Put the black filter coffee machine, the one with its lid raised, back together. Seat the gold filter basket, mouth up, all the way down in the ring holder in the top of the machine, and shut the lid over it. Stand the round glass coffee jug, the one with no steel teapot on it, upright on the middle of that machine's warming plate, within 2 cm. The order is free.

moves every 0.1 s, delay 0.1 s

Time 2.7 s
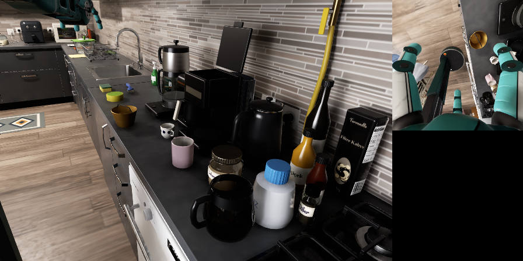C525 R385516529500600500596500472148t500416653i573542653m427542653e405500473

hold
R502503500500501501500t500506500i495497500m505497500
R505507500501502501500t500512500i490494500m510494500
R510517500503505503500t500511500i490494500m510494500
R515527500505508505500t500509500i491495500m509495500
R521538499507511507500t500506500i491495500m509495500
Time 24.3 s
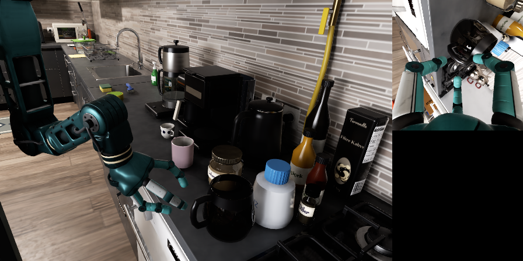C525 R493594361576564505564424503055t500467653i535520653m471517653e408569389

R506504499t500509497i492495497m511494496
R510507499499499500500t500499500i496498500m499500500
R514510499t500497501m497502501
R516512500
R515512500
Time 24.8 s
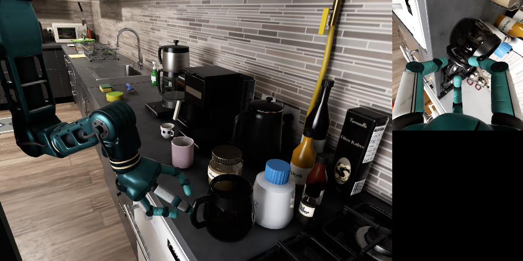C525 R499599361576565505564424505049t500467652i529517653m472516652e411569388

R513510500
R510508501
R506505501
R502502500
hold
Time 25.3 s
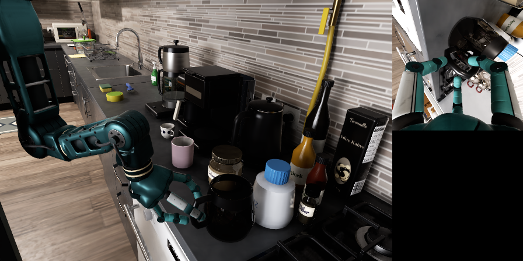C525 R503602362576565505564424505049t500467653i529517653m471516653e413569387

Rt500501500i499500500m501500500
Rt500505500i495497500m505497500
hold
Rt500505500i495497500
Ri495497500m505497500
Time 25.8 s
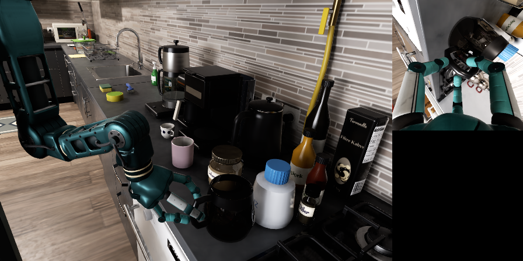C525 R503602361576565505564424504040t500471653i524514653m476514653e413569387

Rt500500499i495497500m505497500
Rt500499500i495497500
Ri495497500m505497500
Ri495497500m505497500
Ri495497500m505497500
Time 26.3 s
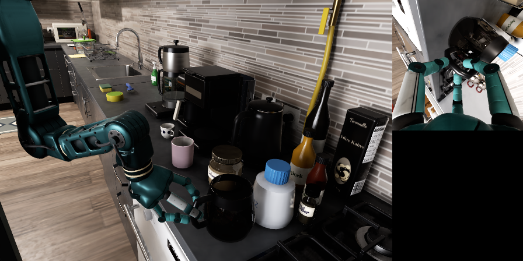C525 R503602361576564505564424505030t500471653i517510653m482510653e413569387

Ri495497500m505497500
Ri495497500m505497500
Ri495497500m505497500
Ri495497500m501499500
Rt500502499i497498498m503498498
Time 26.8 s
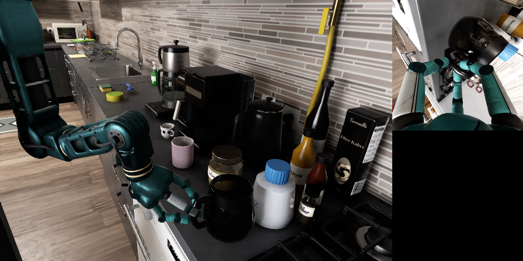C525 R503602361576564505564424504022t500471653i512507654m487507654e413569387

Rt500511496i487493492m514492492
Rt500519492i479488484m523487484
Rt500517493i480489486m521488486
Rt500515494i481489487m519489487
R500497500
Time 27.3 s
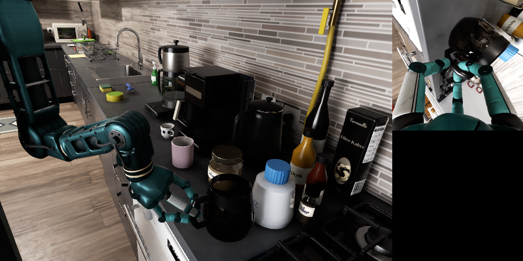C525 R503603362576565505565424504017t500474651i510506652m489506652e413569387

R500494500
R500489500
R500485500t500517493i479488485m521488485
R500484500t500519492i476486482m524487483
R500487500t500521491i474485480m526486481
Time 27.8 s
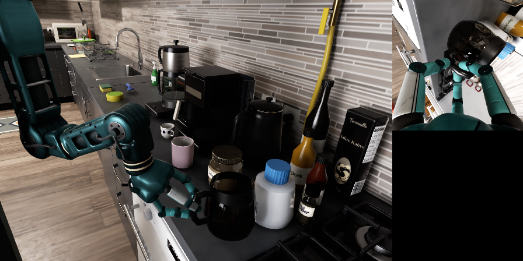C525 R503597361576565504565424505017t500474651i510506652m490506652e415569386

R499492500
hold
Rm525486482
R500499500500500498500
hold
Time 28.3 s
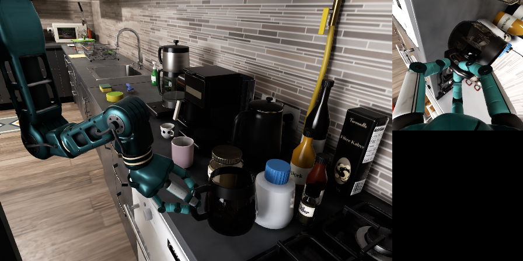C525 R503595361576565504565424505016t500474651i510506652m490506651e415569386

hold
R499499501501500499500
R497497503502501498500
R493493505503502497500
R487488511505503494500
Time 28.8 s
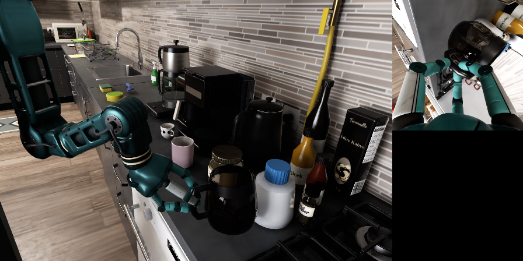C525 R502594362577563505563422502016t500474651i510506652m490506651e414569387

R482482517507503492500m526487482
R480474525508503490500m526487482
R483467530508503489500m526487482
R492466536507501490500m526487482
R503469539506500491500m525487482
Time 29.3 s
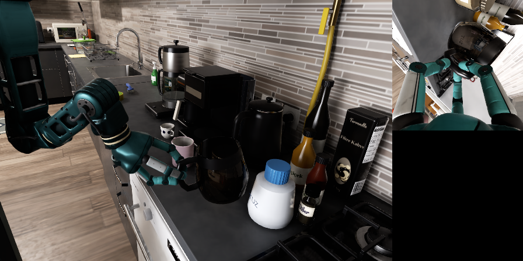C525 R494580376586550508551415489016t500474651i510506652m490506651e401569392

R513476542504499494500t500521490m525487482
R518482545503499496500m525487482
R517487548501500498500m525487482
R511490551500502498500m526488482
R500494552499503499500m526488482
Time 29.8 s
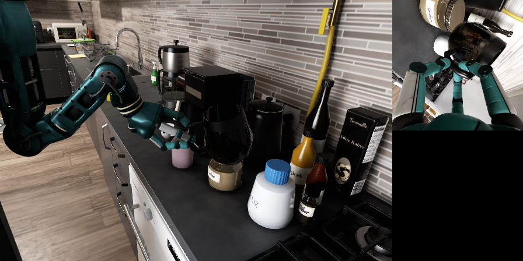C525 R501571400589545508546412485016t500475651i510506652m490506651e405569388

R489498552499503499500m526488482
R479501549m526488482
R473504544500499499500m526488482
R468506539500496500500m526488482
R467507535500494501500m526488482
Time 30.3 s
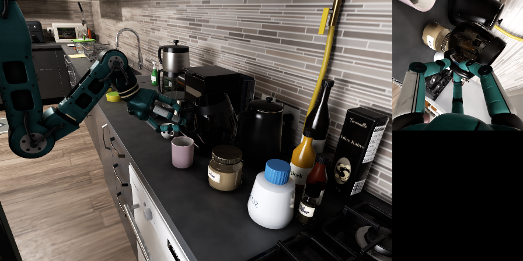C525 R489572424589546505546412487016t500475651i510506652m490506651e405569385

R469507529500493501500m526488482
R473506525500493501500m526488482
R476505521501493501500m526488482
R479504519501493500500m526488482
R481502518501492500500m526488482
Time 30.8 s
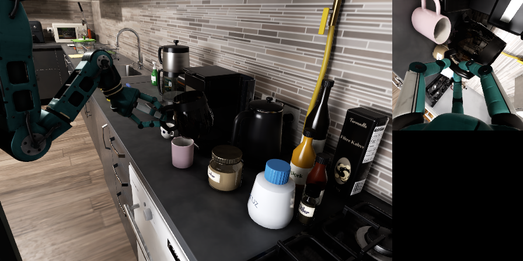C525 R475576437587548515549413492016t500475651i510506652m490506651e404569381

R483501518501491500500m526489482
R483501520501490500500i474485480m526489482
R484503523501489499500m526489482
R486507526501488498500m526489483
R490511527502488498500m526489483
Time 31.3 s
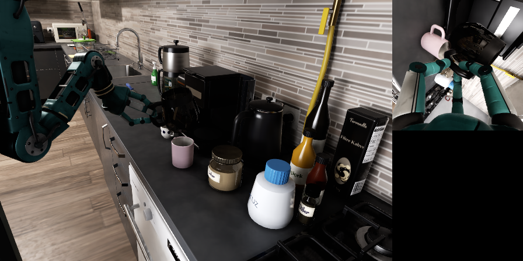C525 R466578449582548531550413501016t500475651i510506652m490506651e405569379

R495518525502489498500m526489483
R501523522501490497500m526489482
R506525517501492497500m526489482
R510523511500495497500m526489482
R513521506499497498500m526489482
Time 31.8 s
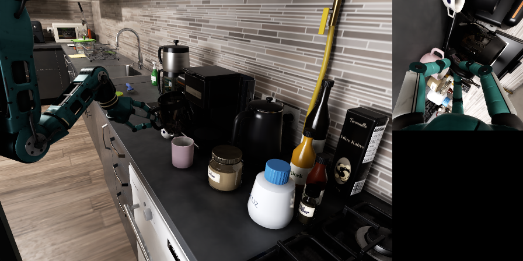C525 R467589460578544544546412507016t500475651i510506652m490506651e405569379

R514520502498498499500m526489483
R515517499496499500500m526490483
R515512498494500502500m526490483
R516501500493500506500m527490482
R517492503493499509500m526490482
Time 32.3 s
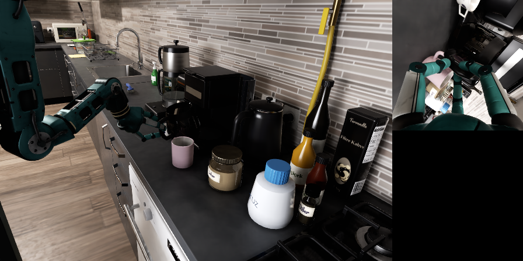C525 R475597460576551541549414516016t500475651i510506652m490506651e407569385

R518489507495498509500i473485479m527490482
R518492509497499506500i473485479m526490482
R520494510499500503500i473485479m526490483
R521495510499500502500i473485479m526490483
R522496511i473485479m526490483
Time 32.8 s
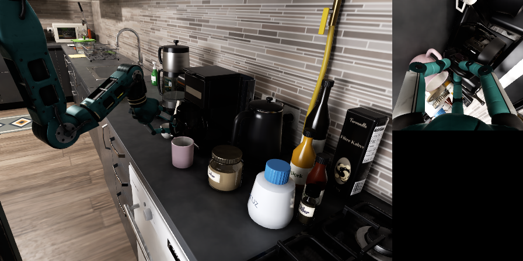C525 R485594465569562538558422523016t500475651i510506652m490506651e417568399

R523496512500500501500i473485479m526490483
R524496512500500501500i473485479m526490483
R524496513500500502500i473485479m527490483
R524496512i473485479m526490483
R523496512500500501500i473485479m526490483
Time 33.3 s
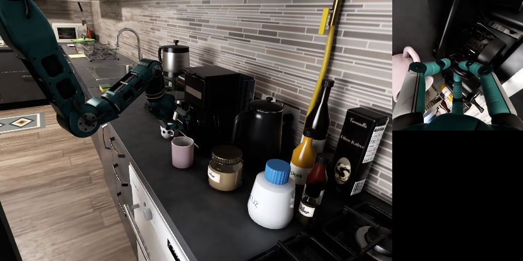C525 R497592472567565537560424524016t500475651i510506652m490506652e428565409

R517499509m527490483
R511502506500500500500m527490483
R505505502500500500500t501520491m527490483
R502505500m527490482
Ri473485478m527491482
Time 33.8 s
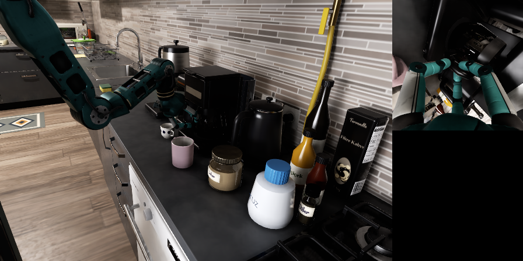C525 R503594475566566537561425525016t500475651i510506652m490506652e432563413

Rt501520491m527491482
R499500500t501520491m527491482
Rt501520491m527491483
R499500500500500500500t500515494i479488485m520492488
Rt500505498i492496496m507497497
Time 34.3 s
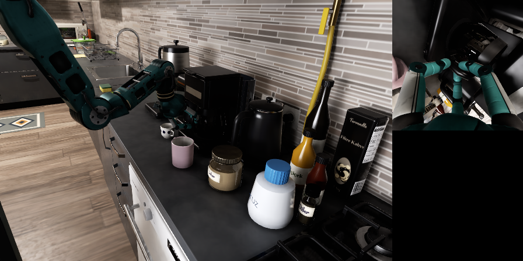C525 R503594475566566537562425525015t500475651i509505652m490506652e432563413

Rt500499500i501500500m499500500
R500500500t500499500i501501500
Rt500498500i501501500m499501500
Rt500498500i501501499m499501499
Rt500494500i506503499m494503499
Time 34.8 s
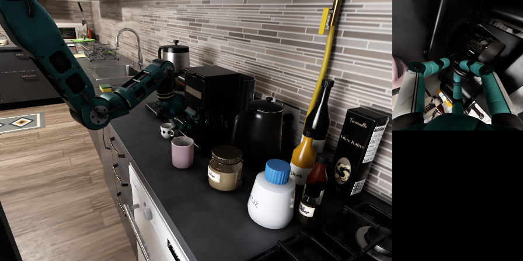C525 R503594476566566537561425525022t500472651i513507653m487507652e432563413

Rt500492501i513508499m486508499
Rt500494501i514508500m488507500
Rt500498501i509505501m492505501
R499499500t500497501i507504501m494504501
R496496498t500491500i509505500m491505500
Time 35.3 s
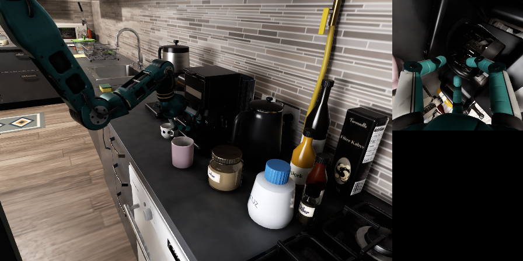C525 R503594475566566537561425525047t500465652i526515652m474515652e432563413

R491492495501500498500t500486500i513507500m487508500
R484486491502500497500t500483500i515509500m484509500
R478481488502500496500t500484500i515509500m485509500
R474475486503500494500t500491500
R472471485504500492500t500498500
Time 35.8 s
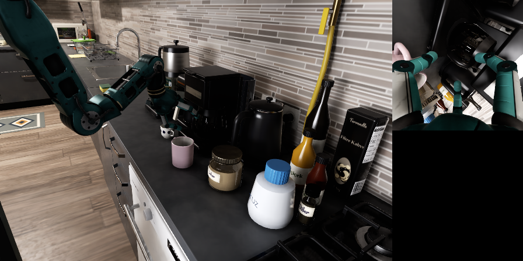C525 R494586470569560539557421522090t500443653i545526653m455526652e425566407

R471470485505500491500t500503500
R473471486504500491500
R480478490503500493500
R488486494502500495500
R495494497
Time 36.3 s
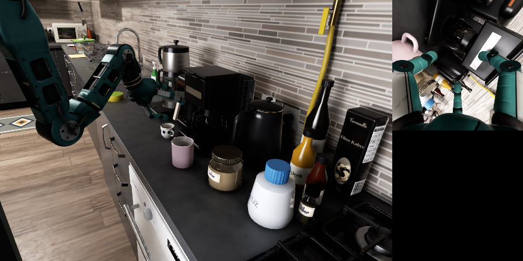C525 R482573464576548543546413516092t500446653i547527652m453527652e416569398

hold
hold
hold
hold
hold
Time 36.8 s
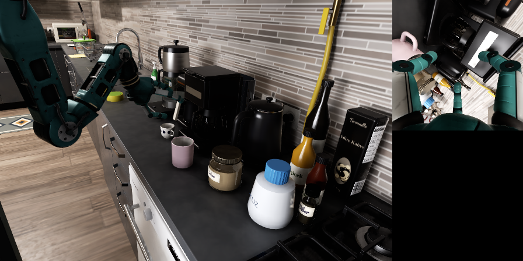C525 R482572464577547543545412516092t500446653i547527652m453527652e416569398

hold
hold
hold
hold
hold
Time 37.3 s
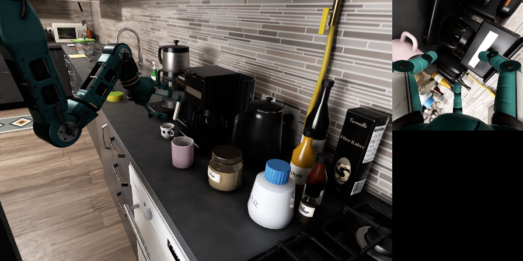C525 R482572464577547543545412516092t500446653i547527652m453527652e416569398

hold
hold
hold
hold
hold
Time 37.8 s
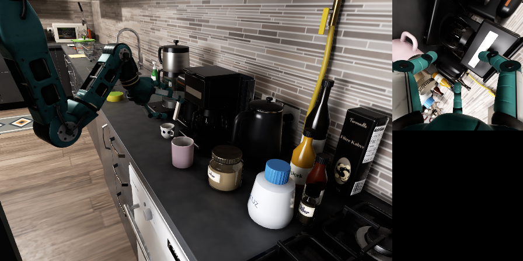C525 R482572464577547543545412516092t500446653i547527652m453527652e416569398

hold
hold
hold
hold
hold
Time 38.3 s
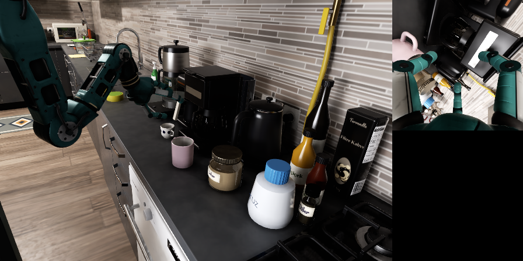C525 R482572464577547543545412516092t500446653i547527652m453527652e416569398

done
